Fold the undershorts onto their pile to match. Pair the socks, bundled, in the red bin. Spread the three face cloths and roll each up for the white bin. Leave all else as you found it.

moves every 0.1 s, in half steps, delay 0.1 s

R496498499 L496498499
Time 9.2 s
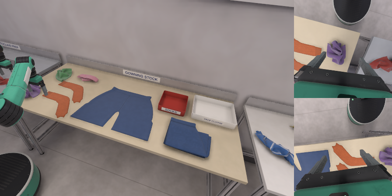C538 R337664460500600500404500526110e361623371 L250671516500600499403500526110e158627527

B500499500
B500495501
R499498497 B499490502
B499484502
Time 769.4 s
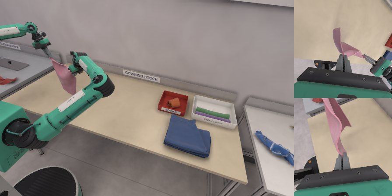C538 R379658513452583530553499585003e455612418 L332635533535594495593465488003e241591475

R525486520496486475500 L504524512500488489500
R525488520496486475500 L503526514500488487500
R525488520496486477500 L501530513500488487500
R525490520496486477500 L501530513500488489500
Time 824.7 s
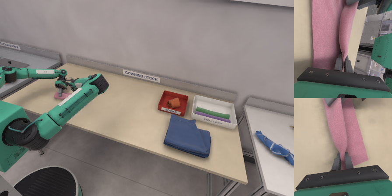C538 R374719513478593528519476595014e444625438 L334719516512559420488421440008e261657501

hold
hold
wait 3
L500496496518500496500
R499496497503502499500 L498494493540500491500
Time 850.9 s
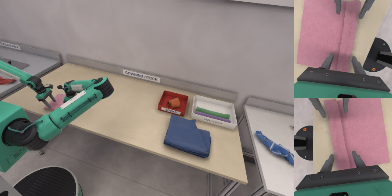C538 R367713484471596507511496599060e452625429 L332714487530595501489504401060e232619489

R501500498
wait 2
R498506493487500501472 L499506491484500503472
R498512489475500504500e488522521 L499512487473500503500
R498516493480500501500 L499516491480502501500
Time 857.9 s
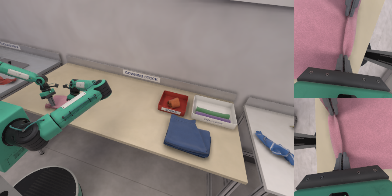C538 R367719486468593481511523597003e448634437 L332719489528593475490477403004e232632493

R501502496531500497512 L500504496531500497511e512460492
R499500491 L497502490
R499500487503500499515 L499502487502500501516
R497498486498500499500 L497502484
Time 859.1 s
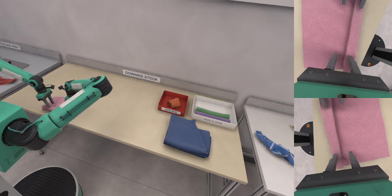C538 R371715482478598498511504599046e450624431 L328716487521598494489496401046e233620490

R525494501502500484500e484474503 L473494505505500517500
R513496500
R504498500501500498500 L496498499501500503500
R501498498
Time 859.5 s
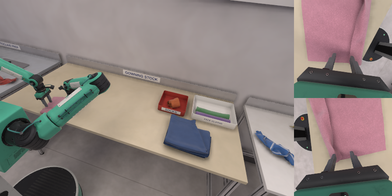C538 R375714483488599499511502599045e447619431 L324715488512599496489497401046e235616489

hold
hold
R495500483498496499495 L496500475498496499495e507494498
R494500470494492500490 L494500453496492500490
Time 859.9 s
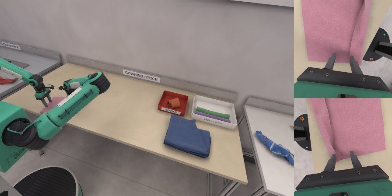C538 R375714482488599499510502599040e448618431 L324715486512599496490497401041e236615488

R495498466493490502500 L494498447494490500500
R496498471493490502495 L494498453494490500495
R496502477494490500500 L495500466493492502500
R495502483494492500500 L496502477493492502500
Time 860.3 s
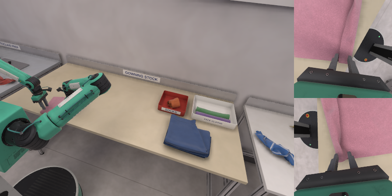C538 R374714476488599493504507600030e449619430 L322715478512599493497493400031e235614488

R497506490 L499508487
R500510496500498500500 L500512494501498498500
R501516496503498499500 L499516497503500499500
R501518498504500500500 L499518497504500500500e503520510
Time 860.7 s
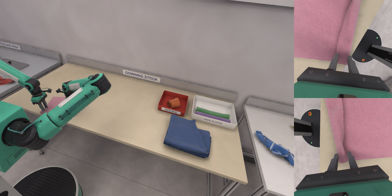C538 R373716475488599491501509600030e448620431 L322717475512599491500491400031e236615489

R499516497 L501516498e500526511
R498512499502500501496 L500512500502500501496e498526510
R500506500 L499506502e497518508
R501500503498500499494 L499500502498500499490
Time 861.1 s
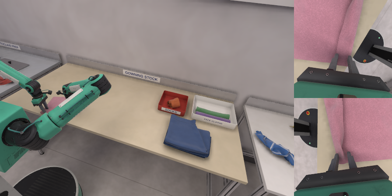C538 R373720475488599493501507600026e448622432 L322721476512599493500493400027e236619490

R500498504 L500498504
R499498504496500500496 L500498504496500500497
R499498504496500500500 L499498504494500500500
R500498504494500500496 L499498504494500500495
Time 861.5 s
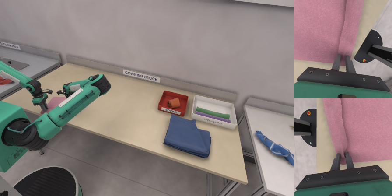C538 R373720476488599490501510600017e448622433 L322720477512599490499490400018e235620491

R499498504492500499500 L499500504492500499500
R499498502494500500496 L501500503494500500497
R501500503 L499498502500500500500
R499500502504500500497 L499498502506500500497
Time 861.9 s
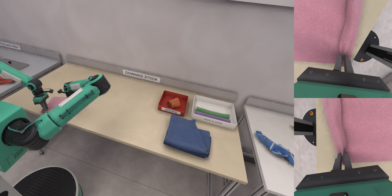C538 R373720477488598486501514599009e447624434 L322721478512598486500486401010e233622491

R499500502508500501500 L499500502508500501500
R499500502511500500500 L499500502508500501500
R501500503511500500500 L501500503511500500500
R499500502510500502500 L500500500509500499500
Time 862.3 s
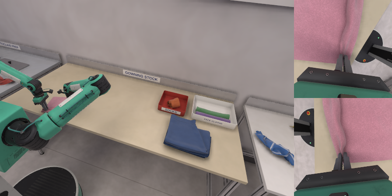C538 R373720478488599492501508600005e447623434 L322721479512599492500492400005e234621491

R501500498506500500490 L500500500506500500500
R501498498e496494500
hold
hold
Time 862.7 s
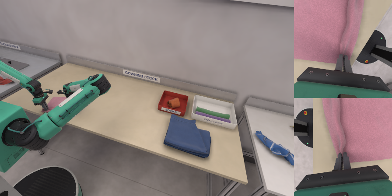C538 R373720478488599495501505600004e447622433 L322721479512599495500495400005e235620491

hold
R501496498487500500500 L499494497485500499500
R503490497472500500500 L498490495472500500500
R501490498466500500500 L496490494466500500500
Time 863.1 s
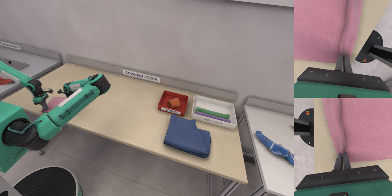C538 R374719478488599489501511599004e447622434 L322720479512599488500488401005e234621491

R500490496466500500500 L498488493466500500500e489532507
R498490493468500501500 L498490493468500501500
R499490491468500501500 L500492494468500499500
R501494492468500499500 L500494494468500499500
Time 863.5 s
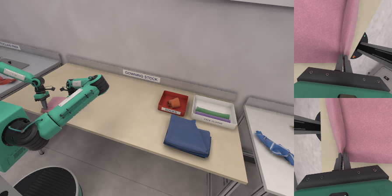C538 R374717477488593465501535594004e444627438 L322718478512593465500465406005e231627492

R500494494468500499500 L500492494468500501500
R500494494468500501500 L500494494468502501500
R500494494468500501500e473526526 L500494494468502499500
R501496492464500499500 L499496491466500500500
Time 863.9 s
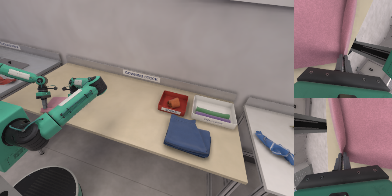C538 R374716476487582445501556583004e440632443 L322717477512582444499444417004e230636494

R500498489460498498500 L499496491461500501500
R500502489460500500500 L501500492460500500500
R501502492461500501500 L501502492461500501500e515546510
R502500494477500500500 L500500494477500500500e512526507
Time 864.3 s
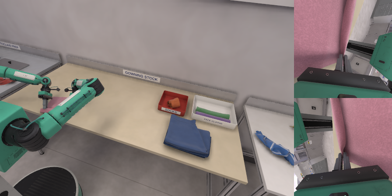C538 R374716475487564424501577564004e433639449 L322717476512563423499423436004e231645495

hold
R500498496498500499500 L500498496
hold
hold
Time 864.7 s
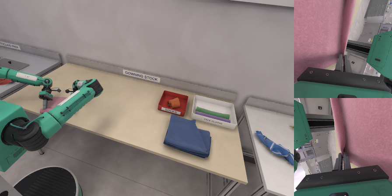C538 R374716474488558419501581558004e431643451 L322717475512558419499419442004e233648496

R501502503 L501502503
R500506504 L500506504
R500506504 L500506504
R500504504 L500504506
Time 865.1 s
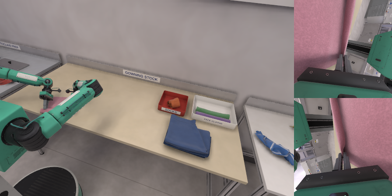C538 R374718476488558419501581558004e430644452 L322718476512558419499419442004e233649496

R500502506 L500502506
R500500506 L500500506
hold
R500498500 L500498500
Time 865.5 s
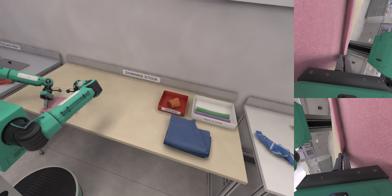C538 R374718477488558419501581558004e429645453 L322719478512558419499419442004e233649496

hold
hold
R502498501 L501498503
R500498504 L500500504
R500500506 L500500506
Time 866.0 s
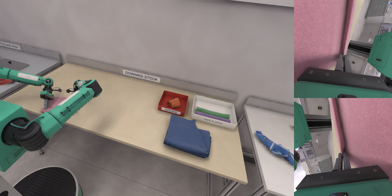C538 R374718478488558419501581558004e429645453 L322719478512558419499419442004e233649497

R500500506 L500500506
R501498503 L500498504
hold
hold
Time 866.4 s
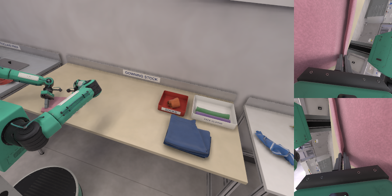C538 R374718479488558419501581558004e428645453 L322719480512558419499419442004e234650497

R501498498
R501496498500500500515
R500490489
R500482483500500500521
R500480483
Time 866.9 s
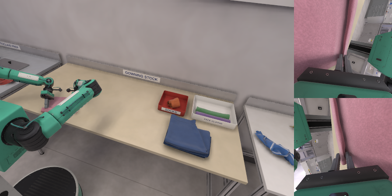C538 R374717478488558419501581558019e428645453 L322719480512558419499419442004e234650497

R502484488500500500520
R501486492
R501492498502500501504
R502494507508500501500
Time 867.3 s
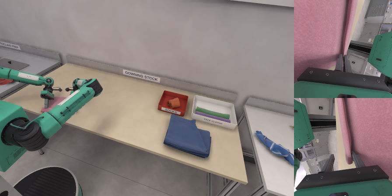C538 R374713476488558419501581558060e430642452 L322719480512558419499419442004e234650497

R500496517517500500503
R501496522520500499500
R500498523522500499500e496480499
R499492519530500500500
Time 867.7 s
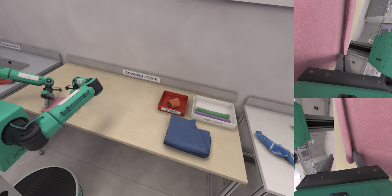C538 R374713479488565425501576565064e431640451 L322719480512558419499419442004e234650497

R501486515540500500500
R500482511544500501500
R498482510546500502500
R494486511547502505500
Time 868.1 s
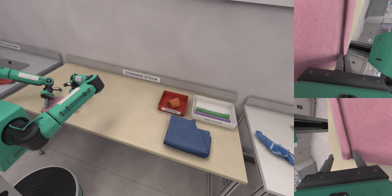C538 R374711483488582445500556583064e436631446 L322719480512558419499419442004e234650497

R490488511548504509497e539466459
R484490509547502511500
R480492508549502512500
R481494506549504512500
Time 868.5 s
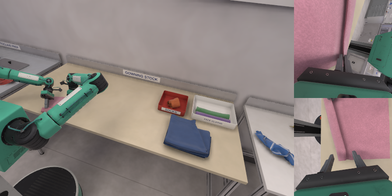C538 R372709486483596476500524597061e444623437 L322719480512558419499419442004e234650497

R485494501545504510500
R488498487533502508500
R494502470520500503500
R500506455513500500500e513486477
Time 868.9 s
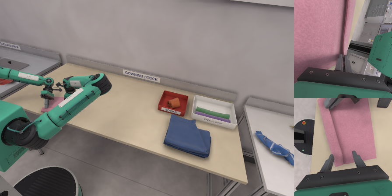C538 R368708486476597507501493600061e450619429 L322719480512558419499419442004e234650497

R501508447511500500500e513484477
R501506462
hold
hold
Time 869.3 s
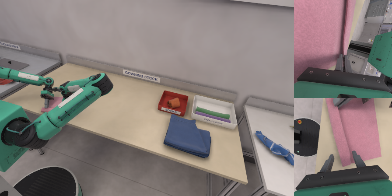C538 R368710477476596515501485599061e453616425 L322719480512558419499419442004e234650497

hold
R499514508500500500503
R500528517
R500538513500500500497
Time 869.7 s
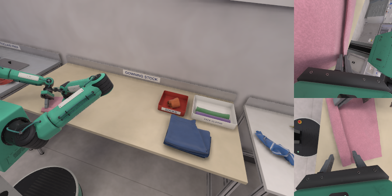C538 R368711478476596515501485599064e453617425 L322719480512558419499419442004e234650497

R499536504500500500496
R499530497
R501522498500500500488
R501514498
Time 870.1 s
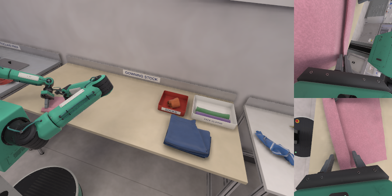C538 R368719480475596515501485599060e452621429 L322719480512558419499419442004e234650497

R500506500500500500493
hold
R500496500500500500493
R499496502
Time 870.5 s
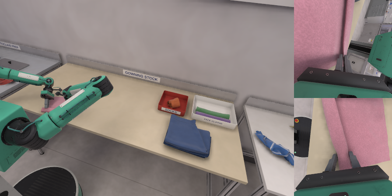C538 R368721480475596514501486599041e452623430 L322719480512558419499419442004e234650497

R499496502502500501494e495496502
R499496502
R499494502501500498492
R499494502501500498500
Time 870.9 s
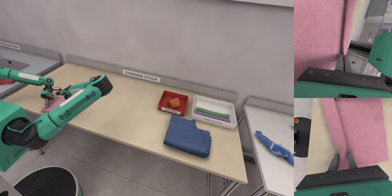C538 R368720481475596515501485599028e451622430 L322719480512558419499419442004e234650497

R499496502502500501490
R500496504504500501490
R500496504504500500496
hold
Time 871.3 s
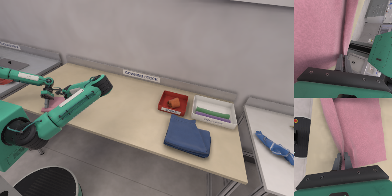C538 R368719482475596516501484599010e451621430 L322719480512558419499419442004e234650497

R500498500502500501500
R500498500
hold
hold
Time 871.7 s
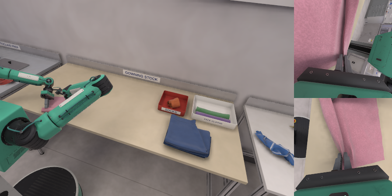C538 R368719482475595517501482598007e451621429 L322719480512558419499419442004e234650497

L500490489502500501515
L498480482502500501534
L500478483502500501500
L500484489502500501522
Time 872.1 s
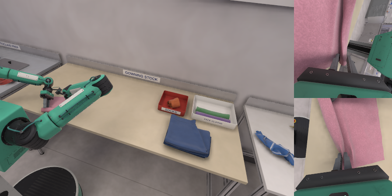C538 R368719482475595517501482598007e451621429 L322717478512558420500419441036e233648496

L500486494503500499500
L498492499506500500505
L499494508511500500500
L500498517515500499500
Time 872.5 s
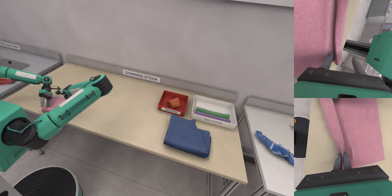C538 R368719482475595517501482598007e451621430 L322714477512560421500421439061e232646496

L500498523517500500500
R501498498498500499500 L500498523521500501500e503476499
R501498498479500499500 L499492519530500500500e496462494
R500498500460500500500 L501488515539500499503e495448490
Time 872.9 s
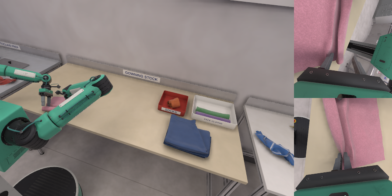C538 R368719482475595517501483599007e451621430 L322714482512570429500429430061e232642495

R499496502451500501500 L500484513543500499500e490444486
R499494504451500501500 L500480511545498500500
R497494501455500500500 L505484510544498495500
R500496500461500501500 L510490508546498491497
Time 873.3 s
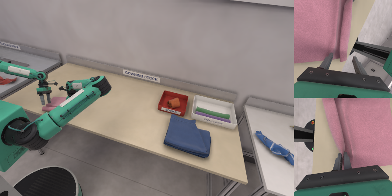C538 R368718483475596485501516599007e447627436 L322711485512588453500453412064e229631492

R500496500464500499500 L515492506547498490500
R500496500464500499500 L520492503549498488500
R499496502464500499500 L520492503549498488500
R499496502464500499500 L518492503545496489500e519454488
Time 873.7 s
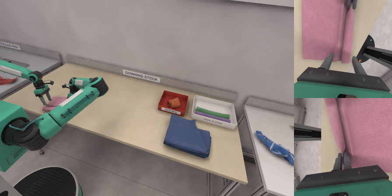C538 R368718484475588459501543590007e441634443 L325710487519597486499486401061e228621489

R500498500461500501500 L514496492533498493500e522464493
R502500501460498500500 L508500479520500497500e522476498
R501504503458498499500 L502504467513500499500
R499504502460500500500 L498506461511500500500
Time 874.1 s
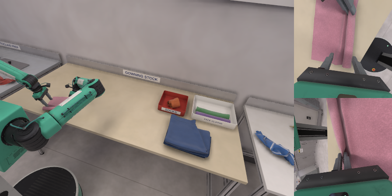C538 R368717484475572436501566575007e433642450 L328709485525596510500511401061e232613487

R500502500474500501500 L498504471506500500500
hold
L500498496
hold
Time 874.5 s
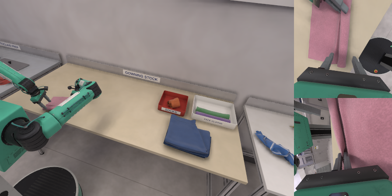C538 R368718485475558423500580560007e427649454 L327710480525596515500516401061e234612487

hold
L500516504508500501493
L502532507513500499491
L501538503509500499500
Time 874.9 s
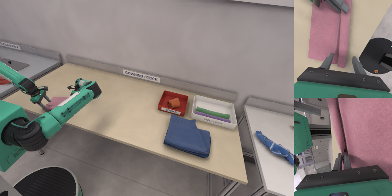C538 R368718485475559423500580561007e427649454 L327712481525595519500519402053e236614489

R499498497 L500536500
L501532498502500501500
L501524498502500501486
R501498498 L501512498500500500500e499520508
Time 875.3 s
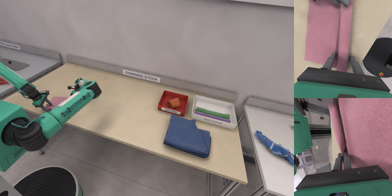C538 R368718485475559423500580561007e427649454 L327719481525595521500522402052e238618491

L500504500498500499496
hold
L500498500500500500494
L500498500
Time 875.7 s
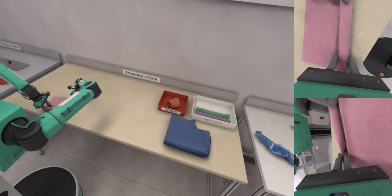C538 R368718485475559423500580561007e427648454 L327721481525595520500521402034e237620492

L500496500502500501496
L500494500
L501494498502500501492
L500496500
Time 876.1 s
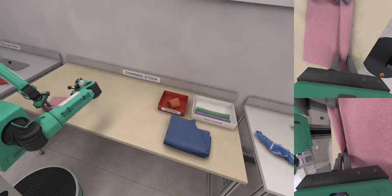C538 R368718485475559423500580561007e427649454 L327721482525595521500522402025e237620492

L499496502503500499494
L499496502
L499496502503500499495
L502496501504500501500
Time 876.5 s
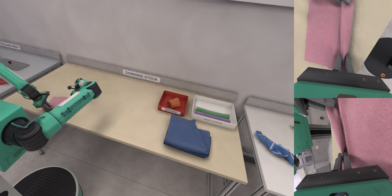C538 R368718485475559423500580561007e427649454 L327720482525594522500523403012e237620492

L502496501504500501500
hold
hold
L499500497
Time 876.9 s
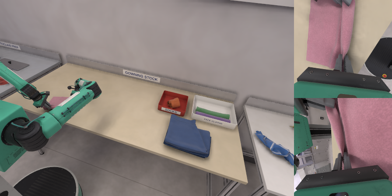C538 R368718485475559423500580561007e427649454 L327720483525594524500525403008e238619492

hold
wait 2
R500490489500500500515
R500482483500500500533
R502480484e507480494
